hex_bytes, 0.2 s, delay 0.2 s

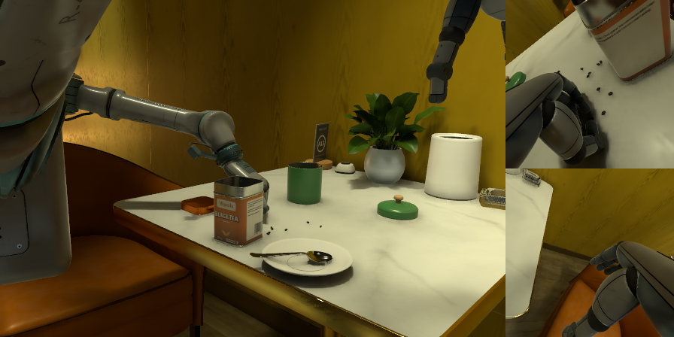R 233 10 444, 0 100 0, 95 0 30, 93, tips 15 -10 122, 21 103 119, 4 105 123, -13 105 119, -28 102 98. L -10 312 914, -5 100 -3, -88 -3 48, 1, tips 17 -33 104, 19 -62 104, 6 -36 87, -9 -32 78, -18 -32 70. Camera 1058, 0 21 98, 100 -2 0

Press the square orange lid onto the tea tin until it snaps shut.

8008008008008008000008008008008008008008008008008008008008008008008098117FE800800800FC5800800800800800800800800800800800800800800800
